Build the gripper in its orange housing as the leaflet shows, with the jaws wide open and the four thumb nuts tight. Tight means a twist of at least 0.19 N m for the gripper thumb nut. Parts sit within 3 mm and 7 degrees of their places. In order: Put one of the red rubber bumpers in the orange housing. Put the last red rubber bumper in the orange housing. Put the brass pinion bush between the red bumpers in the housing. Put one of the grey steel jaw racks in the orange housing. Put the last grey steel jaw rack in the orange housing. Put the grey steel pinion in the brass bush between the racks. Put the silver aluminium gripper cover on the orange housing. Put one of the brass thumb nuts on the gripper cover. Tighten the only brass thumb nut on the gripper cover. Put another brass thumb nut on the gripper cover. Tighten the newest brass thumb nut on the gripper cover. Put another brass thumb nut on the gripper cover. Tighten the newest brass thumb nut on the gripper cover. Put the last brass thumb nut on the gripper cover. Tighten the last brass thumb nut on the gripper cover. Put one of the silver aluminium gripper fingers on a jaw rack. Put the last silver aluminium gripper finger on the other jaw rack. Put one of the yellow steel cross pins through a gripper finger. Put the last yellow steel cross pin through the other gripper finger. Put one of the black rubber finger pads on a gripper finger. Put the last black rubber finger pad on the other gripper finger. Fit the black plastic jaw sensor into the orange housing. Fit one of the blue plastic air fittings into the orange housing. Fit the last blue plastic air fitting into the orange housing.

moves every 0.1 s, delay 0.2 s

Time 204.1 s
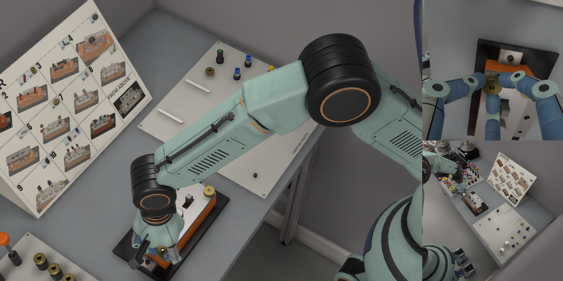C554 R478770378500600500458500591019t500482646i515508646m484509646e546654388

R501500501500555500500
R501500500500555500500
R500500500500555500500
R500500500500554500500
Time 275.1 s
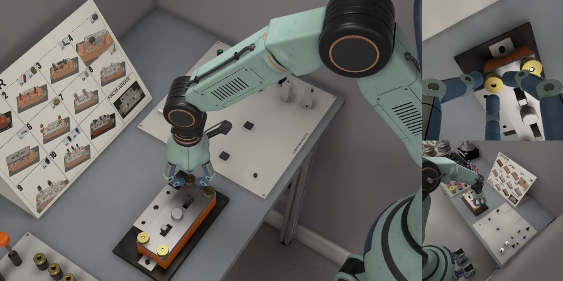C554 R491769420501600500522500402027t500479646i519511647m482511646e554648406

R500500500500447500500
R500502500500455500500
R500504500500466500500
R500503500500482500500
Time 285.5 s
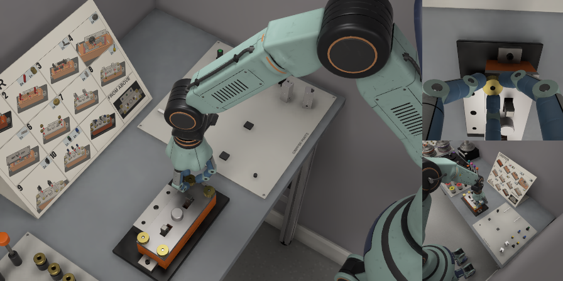C554 R491771420500600500528500404020t500483646i516508646m485510647e554649406

R500499501500555500500
R500499500500555500500
R499499500500556500500
R499499501500555500500
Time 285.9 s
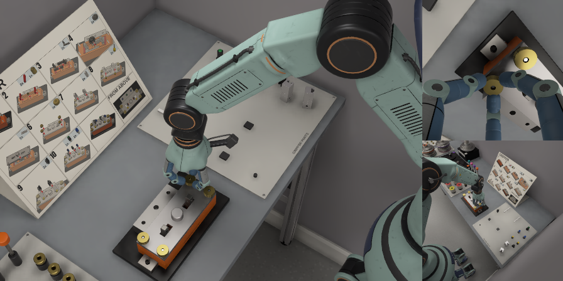C554 R491771420501600500448501415020t500483646i516508647m485510646e554649406

R500499501500555501500
R500499501500555501500i486496494m509492495
R499499501500556500500
R499499501500555500500
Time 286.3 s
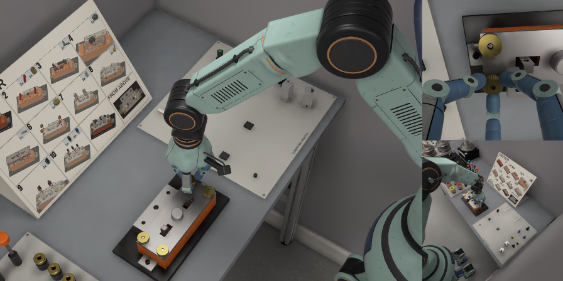C554 R491771420500600500402500481020t500482646i516508647m485509646e554649406

R500499501500555501500
R500499501500555501500
R500499501500555500500
R500499501499555500500
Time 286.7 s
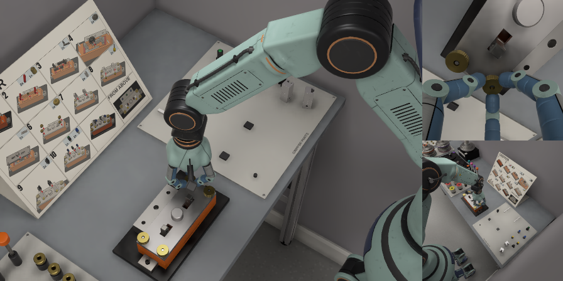C554 R491771420500600500420500560020t500482646i515508646m485509646e554649406

R500499501500555500500
R500499501500555500500
R500499500500556500500
R500499500500556501500
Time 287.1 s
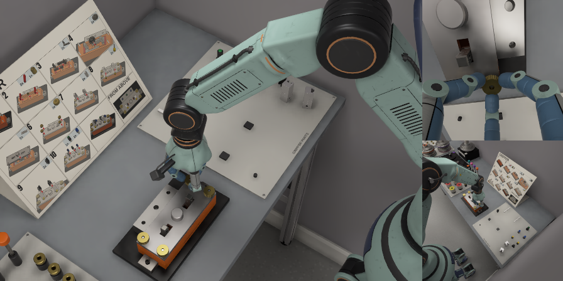C554 R491771420501600500490500599020t500481646i515508646m484508647e554649406

R500499500500555500500
R500499500500555500500t500509496i489496495
R500499500500555500500
R500499500500554500500
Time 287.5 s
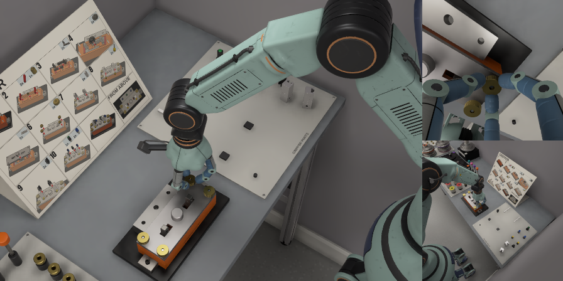C554 R491771420501600500568500574020t500482646i514509646m484508647e554649406

R500499500500549500500
R500499500500540500500
R500499500500526500500
R500499500500512500500
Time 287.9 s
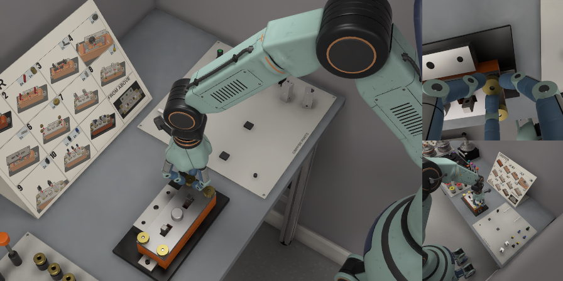C554 R491771420501600500599499511020t500482646i514509647m484509647e554649406

Ri489494494
hold
hold
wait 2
R499498500
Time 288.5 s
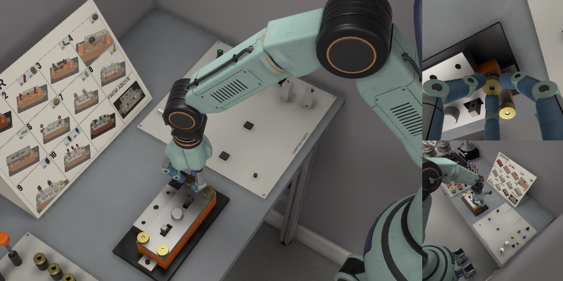C554 R491771420501600500600499501020t500482646i515509647m484509647e554649406

hold
hold
Rt500506497i492495496m508494496
Rt500502499i497498499m503498499
Rt500499500i501500500m499500500
Rt500497500i502501500m497501500
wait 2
R501500500500498500500
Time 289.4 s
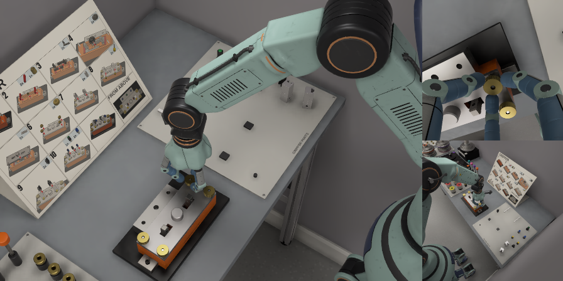C554 R491770420500600500600500501025t500480646i517510647m481510647e554649406

R501498500500487500500
R500496500500474500500i502501500
R500496500500461500500m500501499
R500499500501451500500t500499501
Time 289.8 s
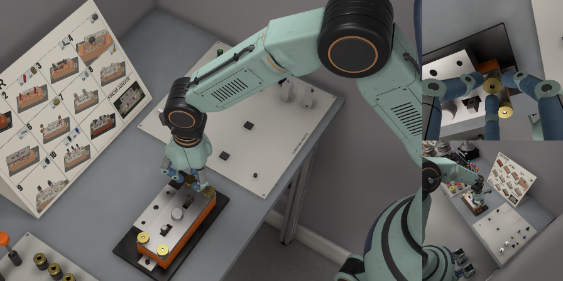C554 R491769420500600500598500520026t500479646i517511647m480510647e554649406

R500500500501445500500
R500500500500445500500
R500500501500445500500
R500500501500444500500
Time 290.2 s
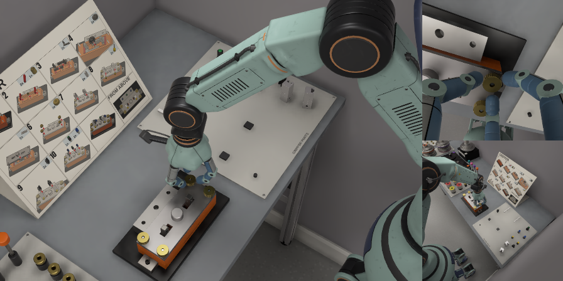C554 R491769420500600501556499583028t500478647i519511647m481511646e554648406

R500500500500445499500
R500500500500445499500
R500500500500444500500
R500500500500445500500
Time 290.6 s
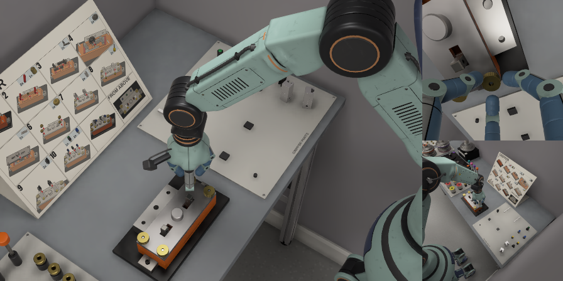C554 R491769420501600500486500599028t500478647i519511647m480511646e554648406

R500500500500445500500
R500500500500444500500
R500500500500445500500
R500500500500445500500
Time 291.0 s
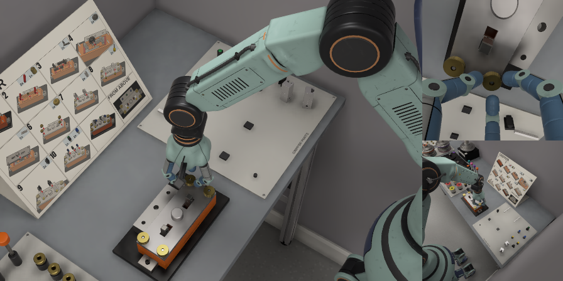C554 R491769420500600500412500547028t500478647i519511647m480511646e555648406

R500500500500445500500
R500500500500444500500
R500500500501444500500
R500500500501445500500
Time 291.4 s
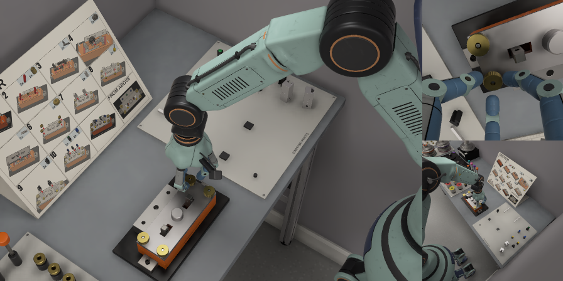C554 R491769420500600500406500467028t500478647i519511647m480511646e555648406

R500500499500445499500
R500500500500445499500
R500500500500445500500
R500500500500445500500
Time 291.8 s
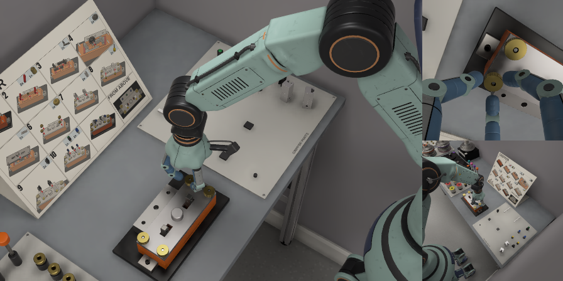C554 R491769420501600500452500412028t500478647i519511647m480511646e554648406

R500500500500445500500
R500500500500445500500
R500500500500445500500
R500500500500447500500
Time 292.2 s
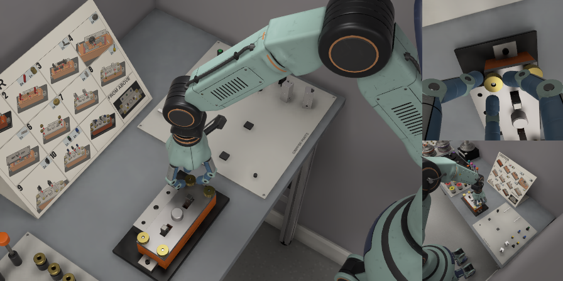C554 R491769420501600500542499409028t500478647i519511647m480511646e554649406

R500502500500455500500
R500504500500466500500
R500503500500482500500
hold
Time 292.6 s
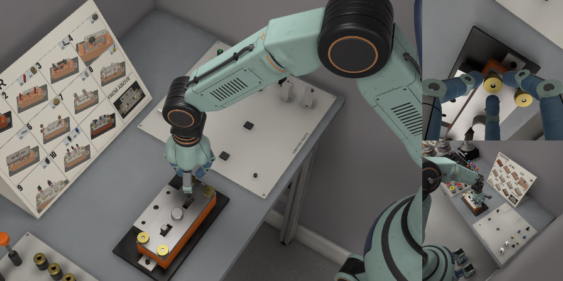C554 R491770420501600500589499455028t500478647i519511647m480511646e554649406

hold
R500500500500500501500
hold
Rt500506500i495497500m504498501
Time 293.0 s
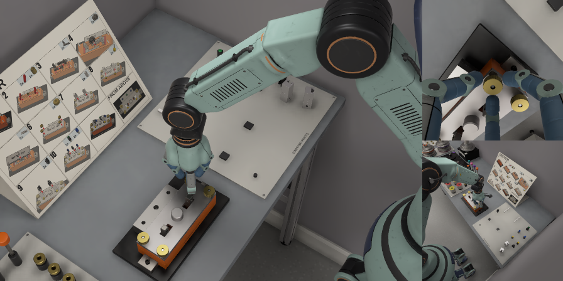C554 R491770420501600500592499460028t500478647i519511647m480511646e554649406

hold
Rt500506500i495497500m504498500
Rt500502499i498498499
Rt500505497i493496496m507496496
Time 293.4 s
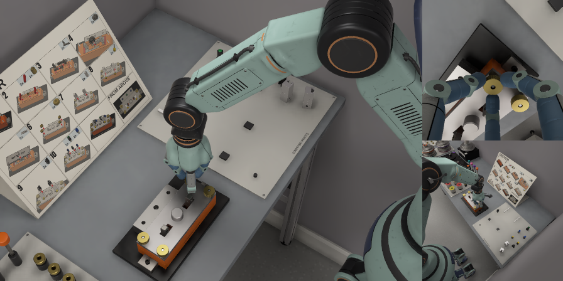C554 R491770420500600500592500460021t500483647i516509647m483510647e554649406

Rt500508496i489494494m511494494
Rt500510495i488493493m513493493
Rt500509496m512493494
R500500500500507500500
R500500500500519500500
R500500500500533500500
R500500500500546500500
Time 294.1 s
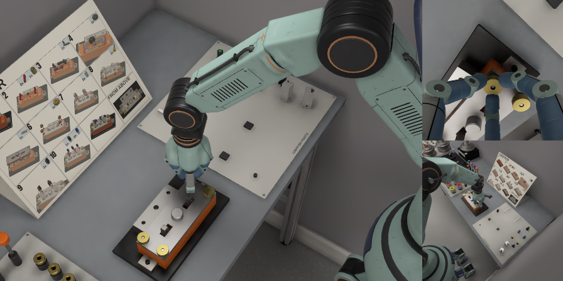C554 R491770420500600500586500448020t500484646i516508646m483510647e554649406

R500500500500553500500i488495494
R500500500500555500500
R499500500500555500500
R499500500500556500500i487496494
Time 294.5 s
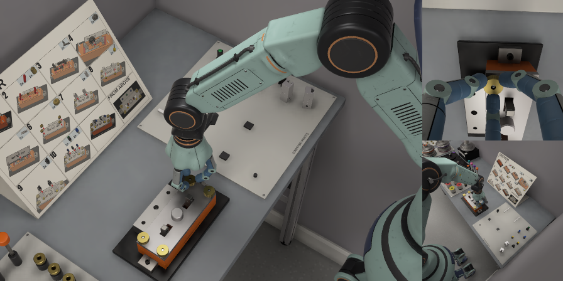C554 R491770420500600500528500404020t500484646i516508647m484510647e554649406

R499500500500555500500
R499501500499555500500i486496494m509492495
R499501500499555500500
R499500500500556500500
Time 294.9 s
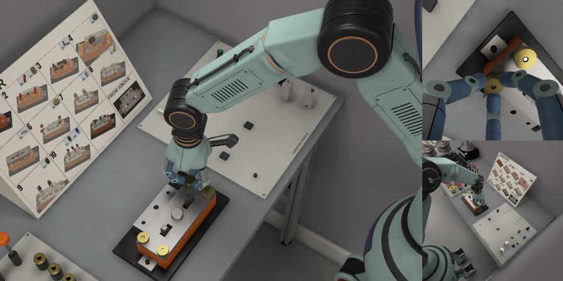C554 R491770420501600500448500415019t500483646i516509647m485510646e554649406

R499500500500555500500
R499501501500556501500
R499501501500556501500
R499500501500554500500
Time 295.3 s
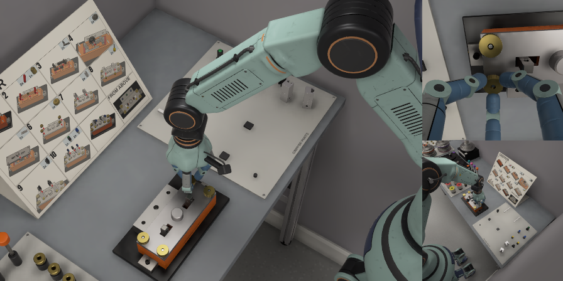C554 R492771420500600500402500482019t500483646i516509647m485510646e554649406

R499501501500555500500
R499501501500555500500
R499501501500556500500
R499501501500556500500
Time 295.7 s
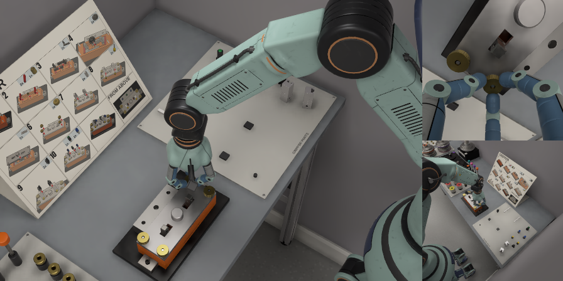C554 R491771420500600500419500559019t500483647i516509647m484509646e554649406

R499501502500555501500
R500501502500556501500
R500501501500555500500
R500501501500555500500
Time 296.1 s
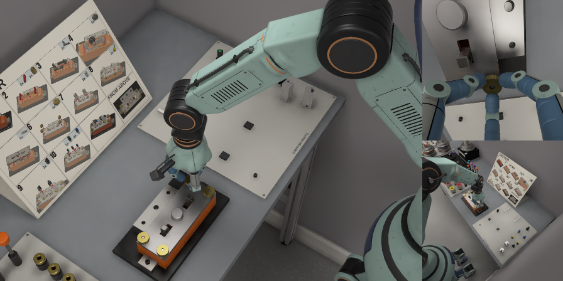C554 R491771420500600500491500600019t500482647i515508646m484509646e554649406

R500501501500554500500
R500501501500554500500
R500501501500555500500
R500501501500556500500
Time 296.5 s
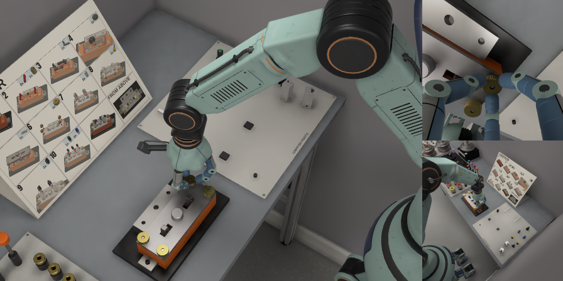C554 R491771420500600500567499574019t500483647i515509646m484509646e554649406

R500501501500549500500
R500501500500539500500
R500501500500527500500
R500501500500512500500
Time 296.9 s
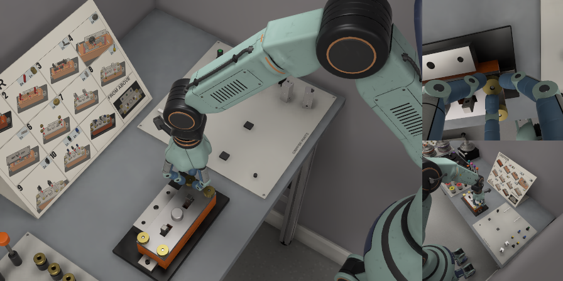C554 R491771420501600500599499511019t500483647i515509646m483509646e554649406

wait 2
Rt500507497i491496496m508494496
Rt500502499i497499499m503498499
Rt500499500i501501500m499501500
Rt500497500i503502500m497502500
Rt500497500
